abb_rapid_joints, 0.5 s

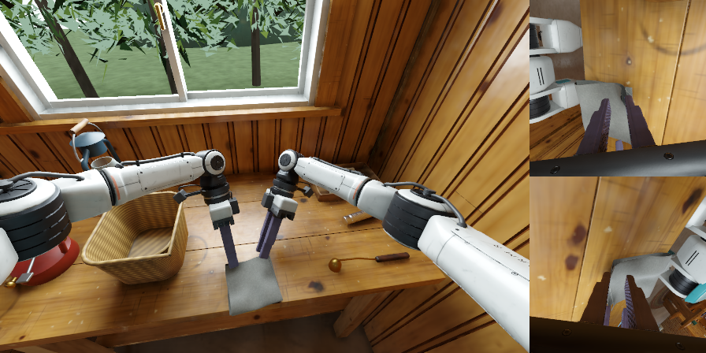R joints 67 13 -76 46 105 -96 -62, 456 -46 32, -53 39 -76, -85 -18 50, 24. L joints 82 9 -103 57 117 -88 -34, 436 37 45, -48 -12 -87, 85 17 -50, 24. Torso joints 400. Camera 155 -11 558, 76 -10 -64, -13 -99 0
T_ROB_R: MoveAbsJ [66.5,12.7,-76.0,46.4,105.5,-95.7,-62.4], vmax, fine, tool0;
T_ROB_R: g_MoveTo 23.6;
T_ROB_L: MoveAbsJ [81.5,9.2,-102.8,57.2,116.7,-88.4,-33.6], vmax, fine, tool0;
T_ROB_L: g_MoveTo 23.6;
Set_torso [400.0];

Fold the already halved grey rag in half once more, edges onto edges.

T_ROB_R: MoveAbsJ [69.0,25.9,-74.7,73.8,100.7,-85.0,-53.3], vmax, fine, tool0;
T_ROB_R: g_MoveTo 45.5;
T_ROB_L: MoveAbsJ [95.2,19.3,-104.2,85.7,106.6,-77.8,-15.6], vmax, fine, tool0;
T_ROB_L: g_MoveTo 39.6;
